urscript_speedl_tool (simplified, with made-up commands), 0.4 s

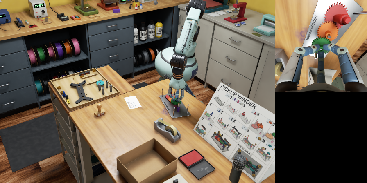R 237 953 1331, 2 100 -2, 98 -1 22, 10, tips 0 -12 146, 12 8 146, -12 6 147. Base. Camera 1824, 0 56 83, 100 -1 0

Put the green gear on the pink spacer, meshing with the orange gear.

speedl(in_tool([0.000, 0.000, 0.007, 0.00, 0.00, 0.00]), a=5)
rq_move(255)
set_thumb([0.000, 0.000, 0.000])
set_index([0.001, -0.003, 0.002])
set_middle([0.001, 0.003, 0.000])
set_base([0.000, 0.000, 0.000])
